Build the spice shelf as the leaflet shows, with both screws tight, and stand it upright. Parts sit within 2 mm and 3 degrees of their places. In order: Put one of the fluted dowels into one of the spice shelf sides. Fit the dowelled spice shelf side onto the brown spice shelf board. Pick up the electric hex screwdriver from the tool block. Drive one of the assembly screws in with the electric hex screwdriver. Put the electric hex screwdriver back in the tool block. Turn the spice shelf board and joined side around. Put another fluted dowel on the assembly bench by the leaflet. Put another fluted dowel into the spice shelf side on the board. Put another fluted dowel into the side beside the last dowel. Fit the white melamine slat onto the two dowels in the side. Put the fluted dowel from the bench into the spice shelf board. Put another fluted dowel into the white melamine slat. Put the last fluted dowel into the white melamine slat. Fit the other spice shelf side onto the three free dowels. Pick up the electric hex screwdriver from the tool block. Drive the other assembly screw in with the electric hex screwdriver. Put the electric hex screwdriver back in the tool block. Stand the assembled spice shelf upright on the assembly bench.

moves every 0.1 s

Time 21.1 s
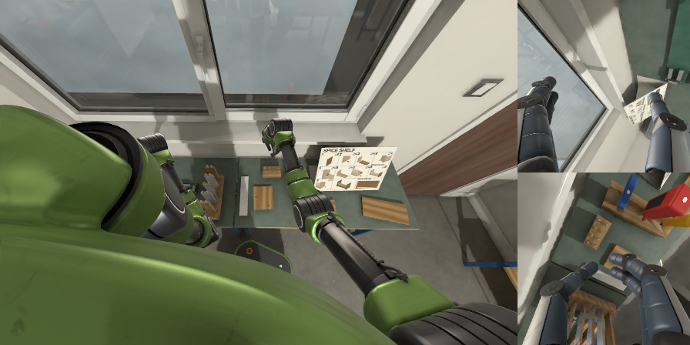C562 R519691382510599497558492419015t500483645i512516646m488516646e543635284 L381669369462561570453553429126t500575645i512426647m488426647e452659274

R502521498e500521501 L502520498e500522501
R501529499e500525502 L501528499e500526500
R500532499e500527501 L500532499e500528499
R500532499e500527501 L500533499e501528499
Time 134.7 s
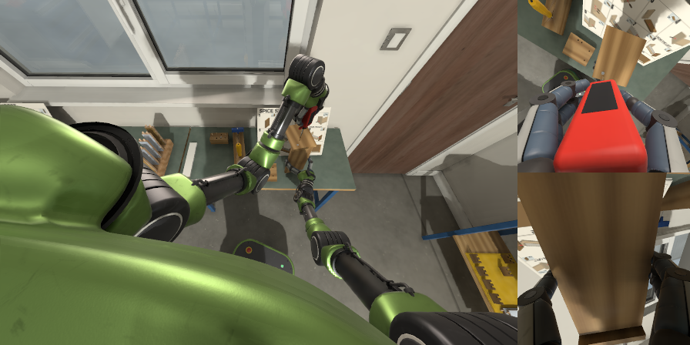C562 R557711382468498595405499468116t500431646i512564648m488564647e556652261 L549633379497600508590499543036t500526644i512472647m488475646e495635317

hold
L490501501499501502500
L477506506498503503500
L459514514496506506500
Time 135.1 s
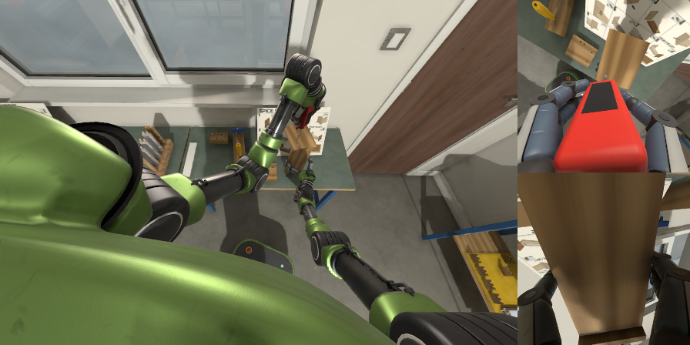C562 R556711382468498595405499468116t500431646i512564648m488564647e556652261 L545634381495600507591502542035t500526644i512472647m488475646e494635318

L444521521494509507500
L434527526493511508500
L431532529494512507500
L431537531497512505500
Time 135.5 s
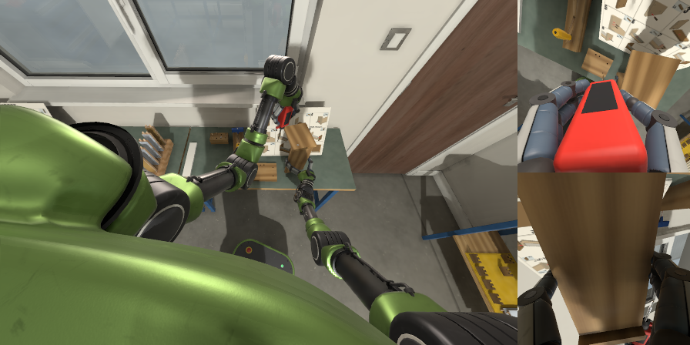C562 R557711382468498595405499468116t500431646i512564648m488564647e557652261 L525643389487599501595512530035t500526644i512472647m488475646e485637321

L433541532500512503500
L434544533504512501500
L435545533506511499500
L435545533507509497500
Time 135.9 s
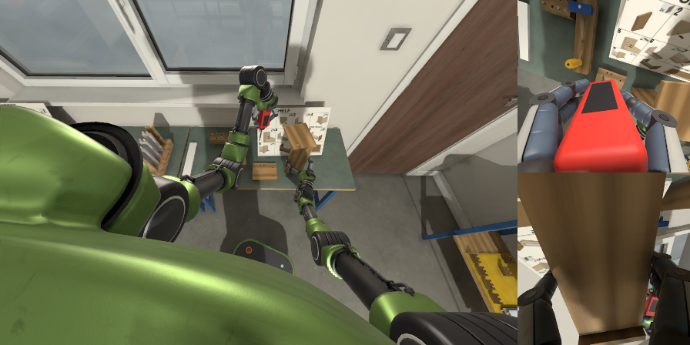C562 R557711382468498595405499468116t500431646i512564648m488564647e557652261 L504658401487599506598512518035t500526644i512472647m488475646e473640321

L434544532506508496500
L433543532504507495500
L433542533502507494500
L438538531500506493500
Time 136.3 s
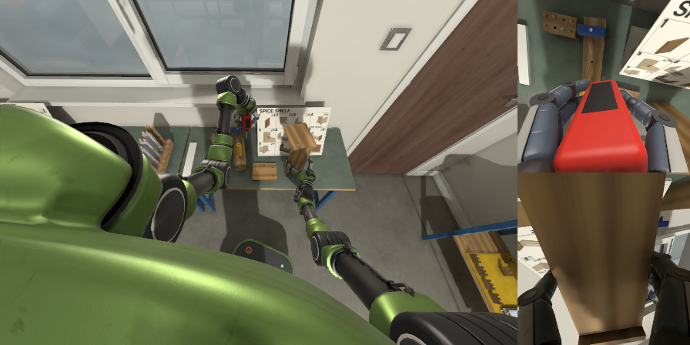C562 R557711382468498595405499468116t500431646i512564648m488564647e557652261 L483672412493599510599506511035t500526644i512472647m488475646e462642321

L446534528498504494500
L461530520498503495500
L474527513
L487526506
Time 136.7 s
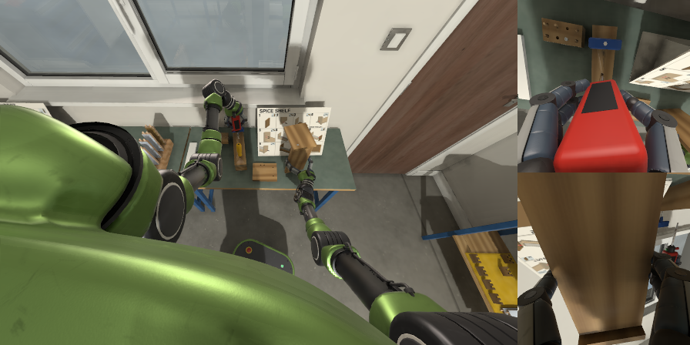C562 R557711382468498595405499468116t500431646i512564648m488564647e557652260 L471683419499600508600500507035t500526644i512472647m488475646e455638326

L495524502
L498517499
L500509499
Rt500544504i500461501
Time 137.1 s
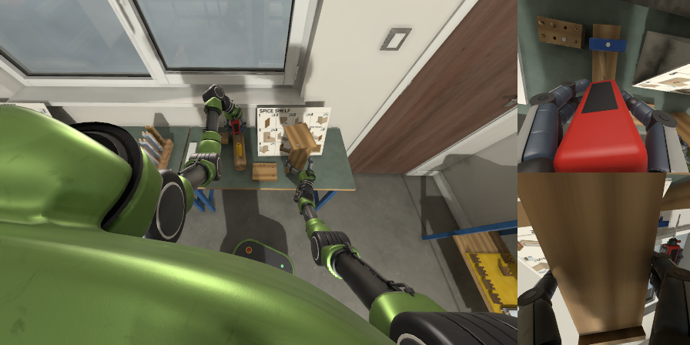C562 R557711382468498595405499468116t500431646i512564648m488564647e557652261 L470689419499600508600500507035t500526644i512472647m488475646e454638327

hold
hold
L500498498
hold
hold
L501497498
L501497498
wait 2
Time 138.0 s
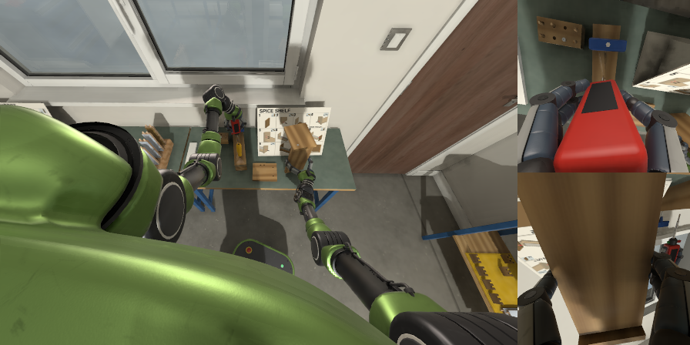C562 R557711382468498595405499468116t500431646i512564648m488564647e557652261 L470689419499600508600500507035t500526644i512472647m488475646e454638327

L502497487500500499500
L503497476
L504497465
L505497459
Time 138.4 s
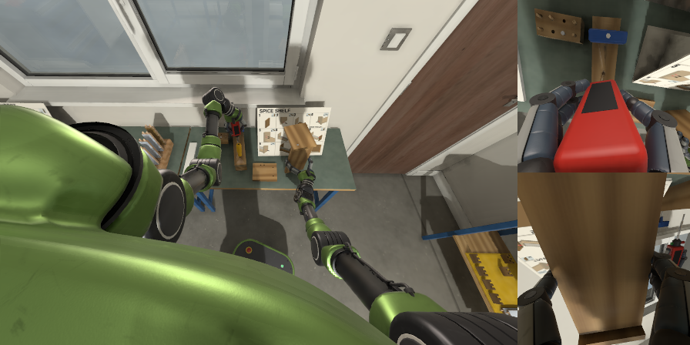C562 R557711382468498595405499468116t500431646i512564648m488564647e557652260 L471689414500600508600499507035t500526644i512472647m488475646e454642321

L505497459
L505498463
L503498475
hold
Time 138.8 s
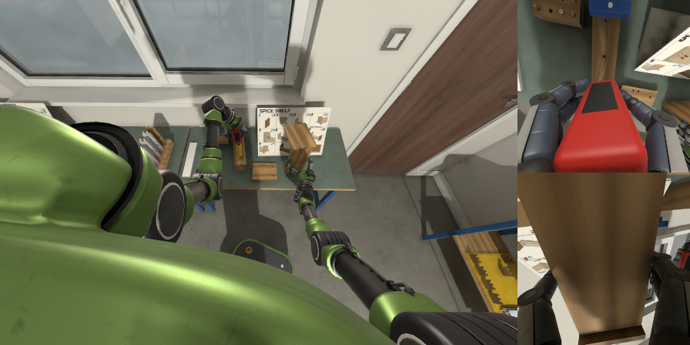C562 R557711382468498595405499468116t500431646i512564648m488564647e557652261 L472688403500600508600499507035t500526644i512472647m488475646e455649312

hold
hold
L501498498
hold
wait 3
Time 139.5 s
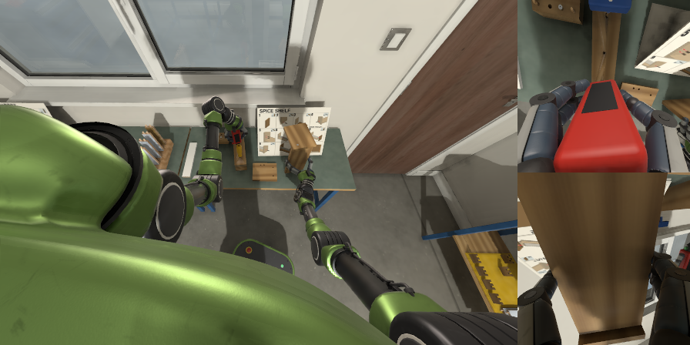C562 R557711382468498595405499468116t500431646i512564648m488564647e557652261 L472688402500600508600499507035t500526644i512472647m488475646e455649311

L501498499
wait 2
L502502495
L503506492
L503506491
hold
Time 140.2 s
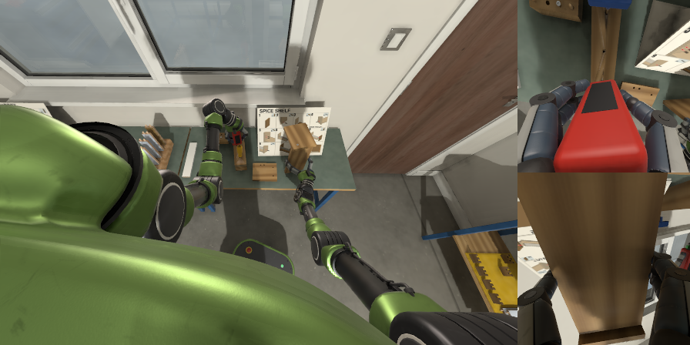C562 R557711382468498595405499468116t500431646i512564648m488564647e557652261 L473690401500600508600499507035t500526644i512472647m488475646e455650309

hold
hold
hold
hold
L501502494499500501500
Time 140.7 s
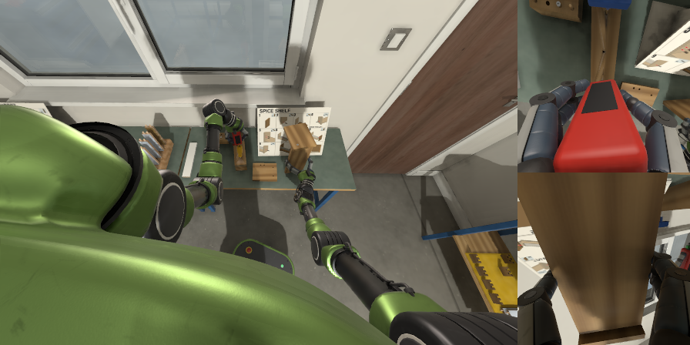C562 R557711382468498595405499468116t500431646i512564648m488564647e557652261 L473690400500600509600499507035t500526644i512472647m488475646e455650309

L501503492498500501500
L501503491
hold
hold
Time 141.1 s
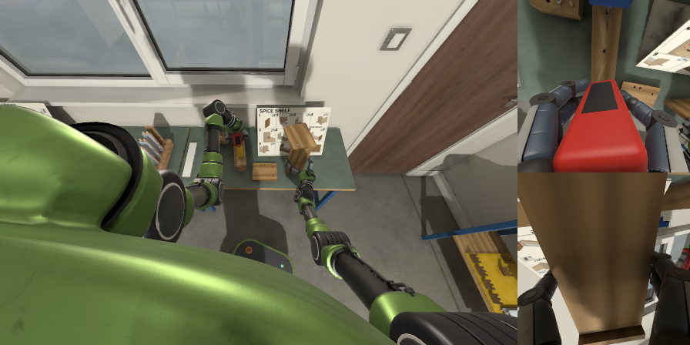C562 R557711382468498595405499468116t500431646i512564648m488564647e557652261 L473690400499600508600500508035t500526644i512472647m488475646e455650308

hold
hold
hold
L501502491
L501503486
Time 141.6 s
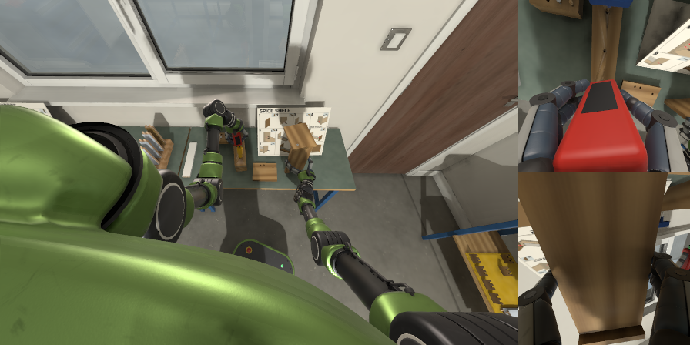C562 R557711382468498595405499468116t500431646i512564648m488564647e557652261 L473690399499600508600500508035t500526644i512472647m488475646e455650308

L501503485
hold
hold
hold
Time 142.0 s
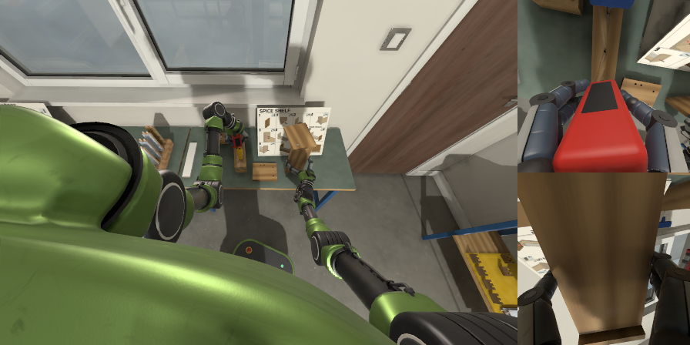C562 R557711382468498595405499468116t500431646i512564648m488564647e557652261 L473690397499600508600500507035t500526644i512472647m488475646e455651306

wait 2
L500502496500500500500
L501505496
L501510496
L501514496
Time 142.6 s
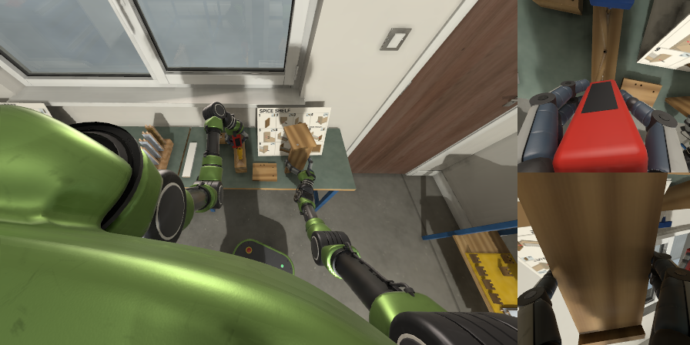C562 R557711382468498595405499468116t500431646i512564648m488564647e557652261 L473691397500600508600500508035t500526644i512472647m488475646e455652306

L501517495
L501521495
L501528494
L501537494
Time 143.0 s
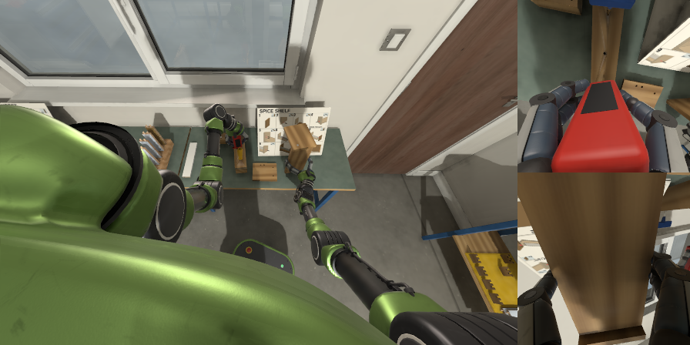C562 R557711383468498595405499468116t500431646i512564648m488564647e557652262 L473693398499600509600500508035t500526644i512472646m488475646e455652307

L500546494
L500552494
R499502503 L499502504500500500500
L499502503
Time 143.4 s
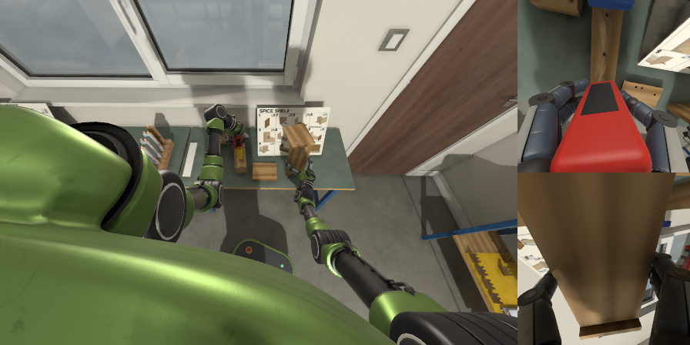C562 R557711383468498595405500468116t500431646i512564647m488564648e557651264 L473693400499599510600501508035t500525644i512472646m488475645e455651308

hold
hold
hold
Rt500545504i500461501m500461501
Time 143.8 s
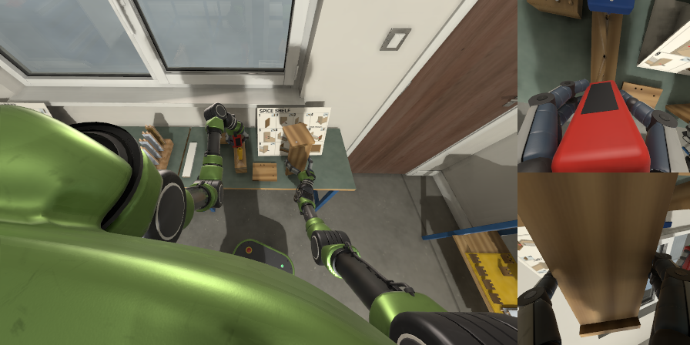C562 R557711383468498595405500468116t500431646i512564647m488564648e557652262 L473693399499599510600500508035t500525644i512472646m488475646e456651307

R500501497
hold
hold
L500503498499500500500
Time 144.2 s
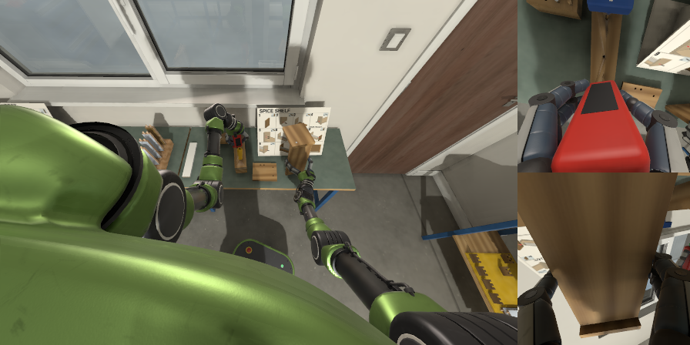C562 R557711383468498595405500468116t500431646i512564647m488564648e557652262 L473693399499599510600500508035t500526644i512472646m488475646e455651307

hold
hold
hold
hold
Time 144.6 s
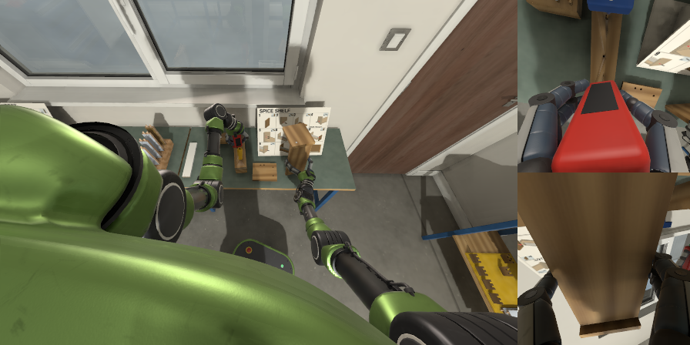C562 R557711383468498595405500468116t500431646i512564647m488564648e557652262 L473693399499599510600500508035t500525644i512472646m488475646e455651307

hold
hold
hold
hold
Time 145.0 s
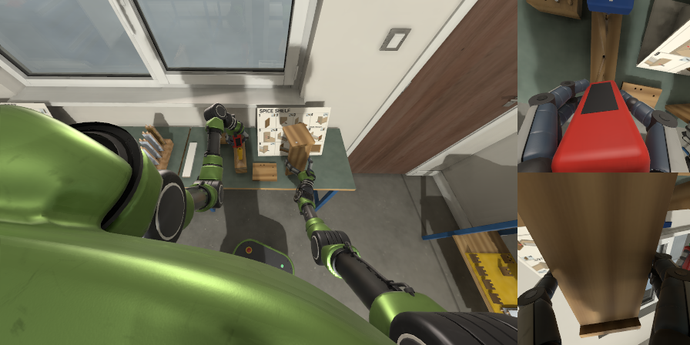C562 R557711383468498595405500468116t500431646i512564647m488564648e557652262 L473693399499599510600500508035t500526644i512472646m488475646e455651307

L499503497
hold
hold
hold
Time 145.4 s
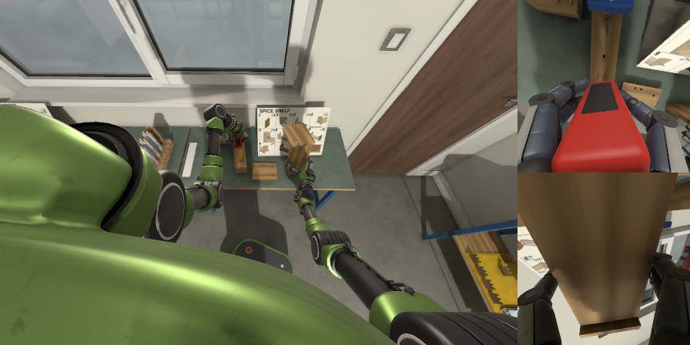C562 R557711383468498595405500468116t500431646i512564647m488564648e557652262 L473693399499599510600500508035t500525644i512472646m488475646e455651307

hold
hold
hold
hold
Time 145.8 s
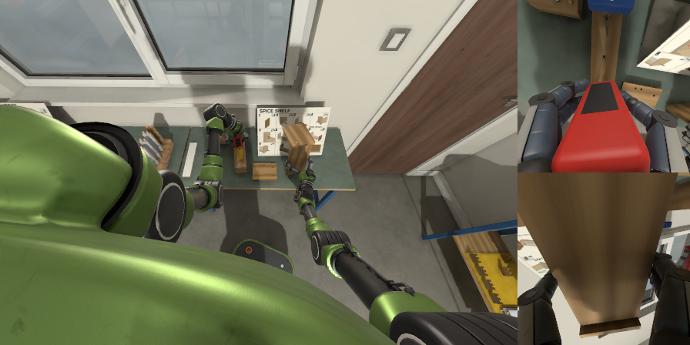C562 R557711383468498595405500468116t500431646i512564647m488564648e557652262 L473693399499599510600500508035t500525644i512472646m488475646e455651307

hold
hold
hold
hold
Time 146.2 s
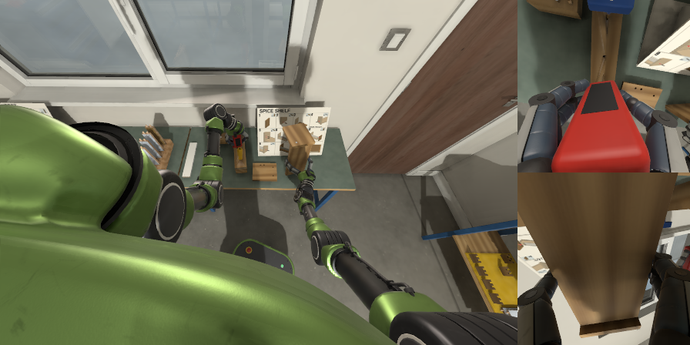C562 R557711383468498595405500468116t500431646i512564647m488564648e557652262 L473693399499599510600500508035t500525644i512472646m488475646e455651307

hold
hold
L500499498
L500494499
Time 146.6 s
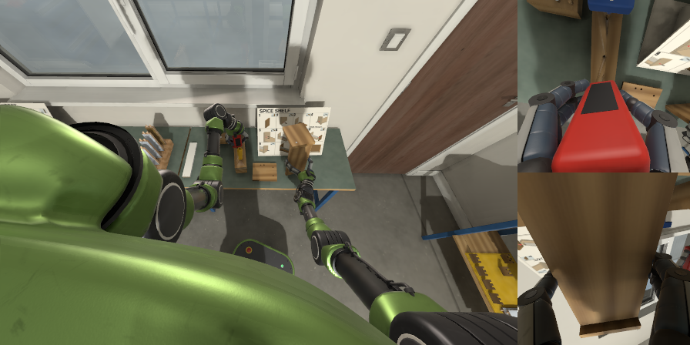C562 R557711383468498595405500468116t500431646i512564647m488564648e557652262 L473693399499599510600500508035t500525644i512472646m488475646e455651307

L500489502
L500485507
L499486514
L498490520
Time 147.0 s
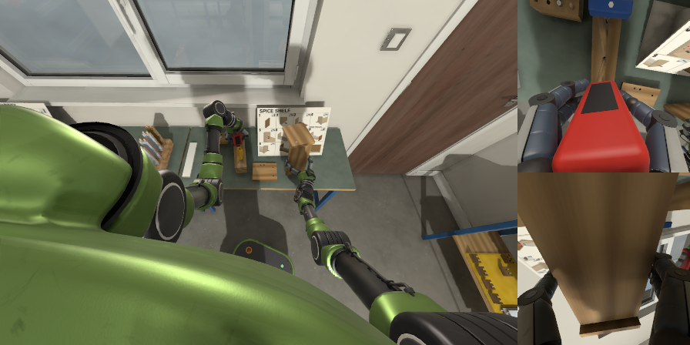C562 R557711382468498595405500468116t500431646i512564647m488564648e557652261 L473690401499600510600500508035t500525644i512472646m488475646e456650309

L498494525500500499500
L497495527
L498498523
L498501517
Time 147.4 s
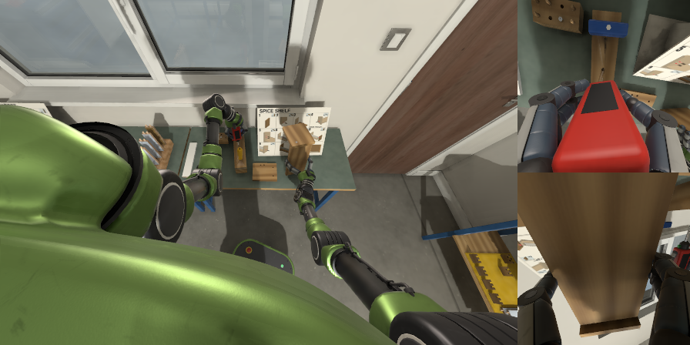C562 R557711382468498595405500468116t500431646i512564647m488564648e557652261 L472689409500600509600499508035t500525644i512472646m488475646e455646316

L499501509
hold
hold
hold
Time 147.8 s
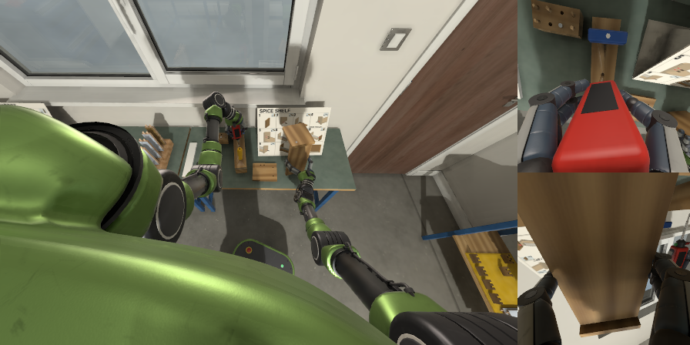C562 R557711382468498595405500468116t500431646i512564647m488564648e557652261 L472690412500600509600499508035t500525644i512472646m488475646e455644319

hold
hold
L501502500
L501506501
L501509501
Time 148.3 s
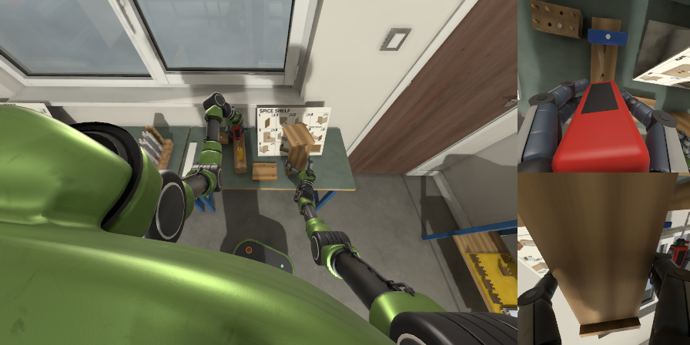C562 R557711382468498595405500468116t500431646i512564647m488564648e557652261 L472691412500600509600499508035t500525644i512472646m488475646e455644319

L500510500
L500510500
L501509499
L501506499
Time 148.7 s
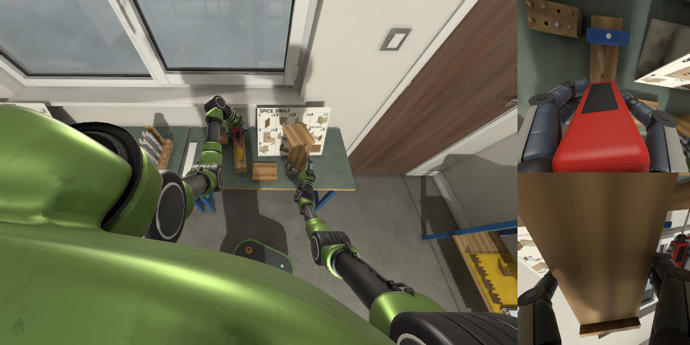C562 R557711382468498595405500468116t500431646i512564647m488564648e557652261 L472695412500600509600499508035t500525644i512472646m488475646e455644319

hold
hold
hold
hold
L500508499
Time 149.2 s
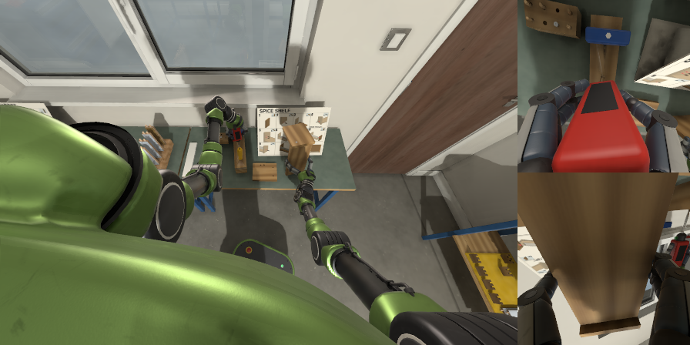C562 R557711382468498595405500468116t500431646i512564647m488564648e557652261 L472696412500600509600499508035t500525644i512472646m488475646e455644319

L501518499
L500526499
L500527499
L500524499
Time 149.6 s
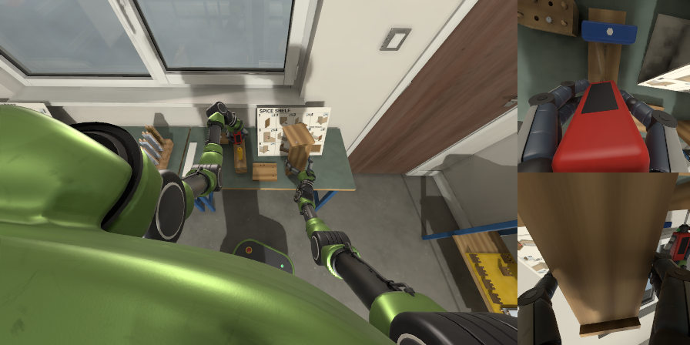C562 R557711382468498595405500468116t500431646i512564647m488564648e557652261 L472704413500600509600499508035t500525644i512472646m488475646e455644319

L500518498
L501511498
hold
hold
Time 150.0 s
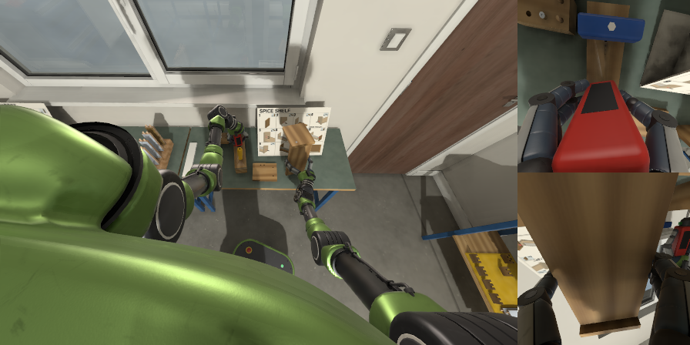C562 R557711382468498595405500468116t500431646i512564647m488564648e557652261 L472708413500600509600499508035t500525644i512472646m488475646e455644319

hold
hold
L500499499t500480493i500517495m500517495
Lt500499500i500501500m500501500
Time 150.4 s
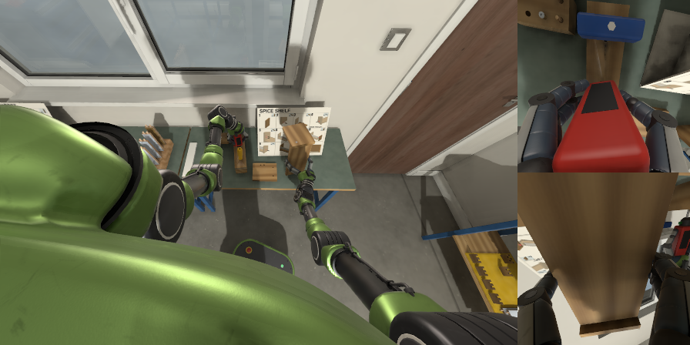C562 R557711382468498595405500468116t500431646i512564647m488564648e557652261 L472709413500600509600499508036t500526644i512472646m488474646e455644319

Lt500501500i500499500m500499500
Lt500502500i500497500m500497500
Lt500503500i500497500m500497500
Lt500508500i500492500m500491500
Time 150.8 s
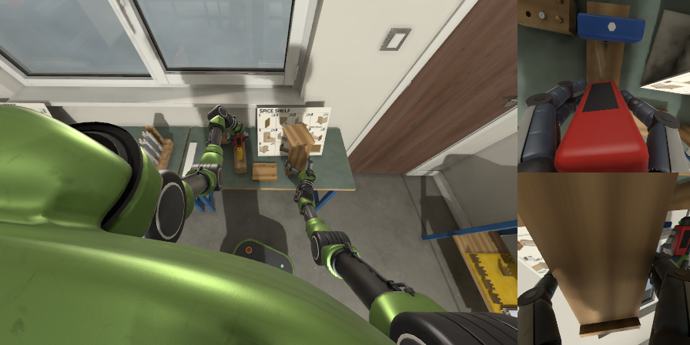C562 R557711382468498595405500468116t500431646i512564647m488564648e557652261 L472709413500600510600499508043t500530644i512468647m488471646e455644320

Lt500518500i500484499m500484500
Lt500520500i500483499m500486500
Lt500518500i500485499
Lt500504501i500497500
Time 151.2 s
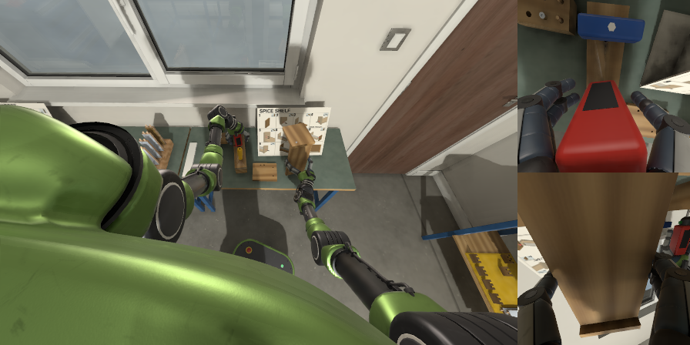C562 R557711382468498595405500468116t500431646i512564647m488564648e557652261 L472708413500600509600499508079t500550645i512451646m488457646e455644320

Lt500497501i500502501
Lt500495501i500503501m500501500
Lt500488500i500509500m500508500
Lt500481498i500514499m500514499
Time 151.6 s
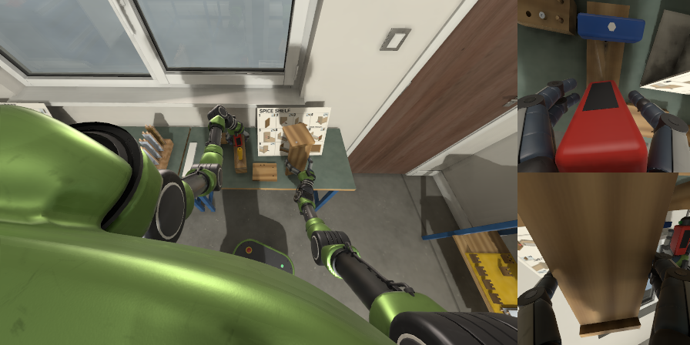C562 R557711382468498595405500468116t500431646i512564647m488564648e557652261 L472708413500600509600499508067t500542646i512456647m488460646e455644320

Li500514499m500512499
Lt500493499i500507500m500504500
R500497497 L501492499t500495500i500508500m500510500
R500490497 L501480499t500498500i500505500m500508500
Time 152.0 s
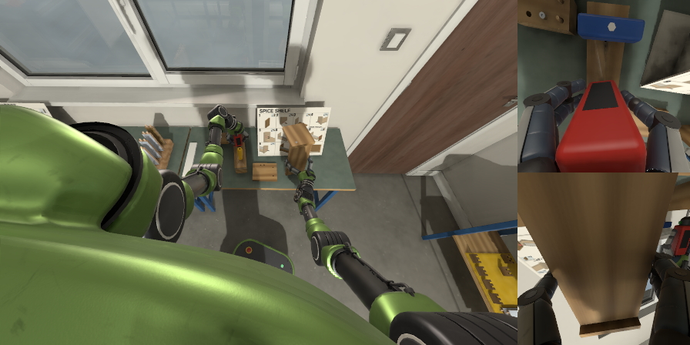C562 R557711382468499595405500468116t500431646i512564647m488564648e557652261 L472708413500600509600499508043t500529644i512468646m488471646e455644319

R500481497 L501465499t500503501i500498500m500502500
R500473497 L501452498t500499500i500502500m500504500
R500468497501501501500 L501442497t500499500
R499467497502502503500 L500438497t500505501i500498501m500494501
